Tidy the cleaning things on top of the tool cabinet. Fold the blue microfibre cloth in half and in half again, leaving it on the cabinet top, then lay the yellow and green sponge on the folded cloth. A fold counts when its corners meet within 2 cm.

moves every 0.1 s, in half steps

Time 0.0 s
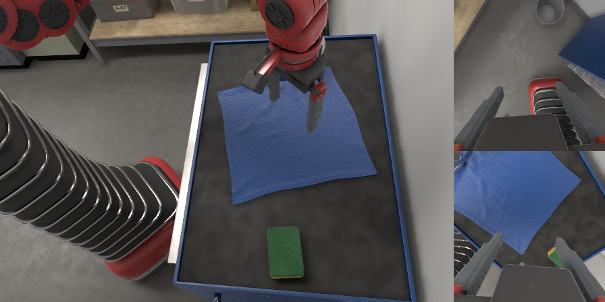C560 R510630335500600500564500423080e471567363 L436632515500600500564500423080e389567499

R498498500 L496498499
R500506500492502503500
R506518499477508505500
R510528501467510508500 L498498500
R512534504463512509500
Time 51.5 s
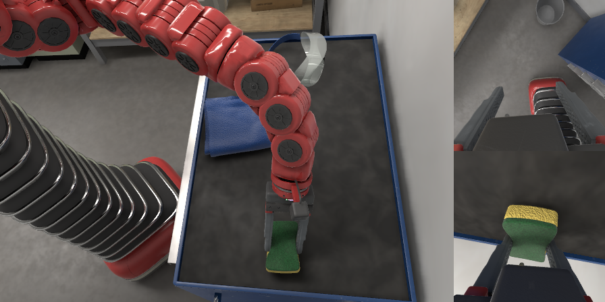C560 R502672287486583447599510489048e475595352 L436632515500600500564500423080e390567499

R470428591498544504500
R465442602496546503500
R462456610496544503500
R461468616496544503500
R460474622496544503500
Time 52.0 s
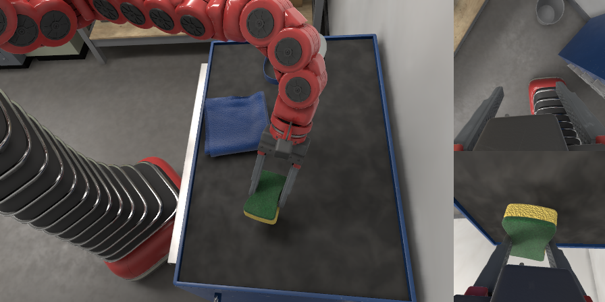C560 R495660310468582452590510457048e476592368 L436632516500600500564500423080e390567499

R458484626496546503500e508486564 Le504498501
R458490626496544503500e509472558
R458496624496544503500e507474553
R456502625496542503500e501486555
R456512623494542501500e500484548
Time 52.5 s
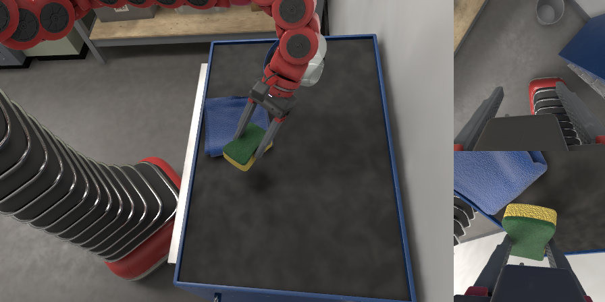C560 R486659338452579463570509429048e475588382 L436632516500600500564500423080e390567498

R458522622496540499500e496490544
R459530616500540500500
R461536604504540501500e500506518
R471536567504528499500e506502501
R486532530e509494489
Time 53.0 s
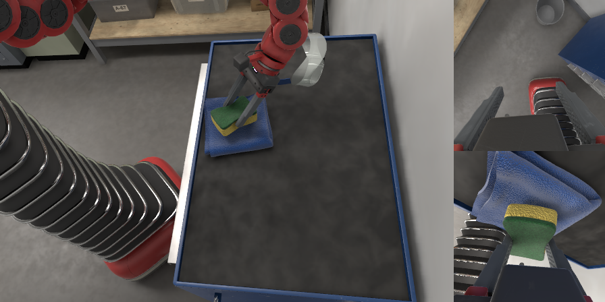C560 R478666362444579476547507412048e474588389 L436632516500600500564500423080e390567498

R493530505504506497500e510504483
R498528498e505512489
R496518498e503512494
R496508499e502504498
hold
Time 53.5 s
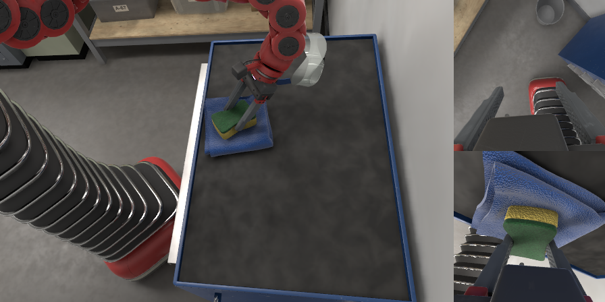C560 R477672363444581479545508411048e475589386 L436632516500600500564500423080e390567498

hold
R498498500498498500532
R500494500496496499500
R508478503492494497500
R515460506491492495500
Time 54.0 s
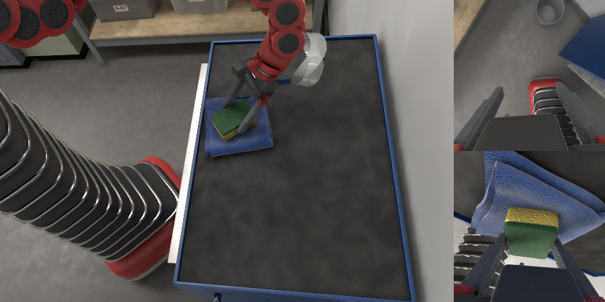C560 R478671363445580476547506412073e475588388 L436632516500600500564500423080e390567498

R521446509483486492500
R523438509477482491500
R525436509473480491500
R531434508471478488500
R545426508476476483500
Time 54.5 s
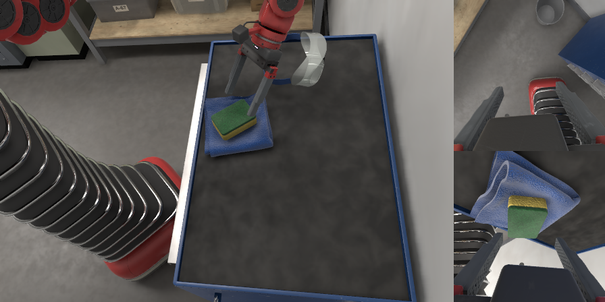C560 R484658365456578456558487419080e469584401 L436632516500600500564500423080e390567498

R562414508481476475500
R571408509485476472500e473486551 Le504498502
R571410509487478472500e482490544
R548438506492484481500e488498529
R522472501e494498513
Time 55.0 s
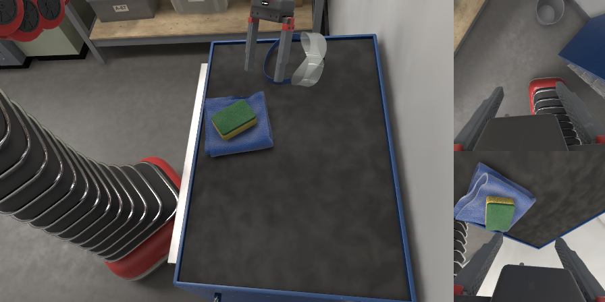C560 R499639368480579442566467432080e463580412 L436632516500600500564500423080e390567498

Re501502504
hold
hold
hold
hold
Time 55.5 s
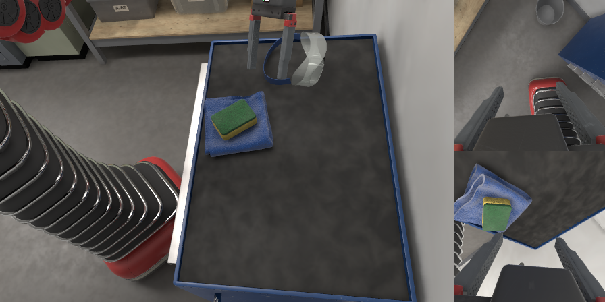C560 R500638368482579441566466433080e463580412 L436632516500600500564500423080e390568499

hold
hold
hold
hold
hold
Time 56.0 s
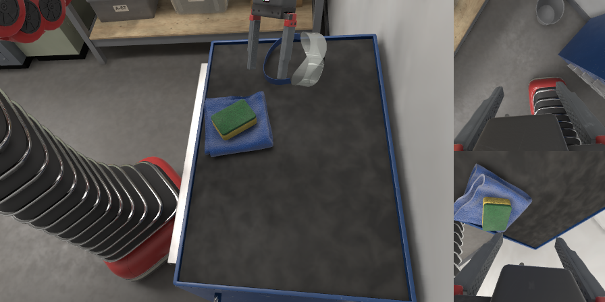C560 R500638368482579441566466433080e463580412 L436632516500600500564500423080e390568499

done
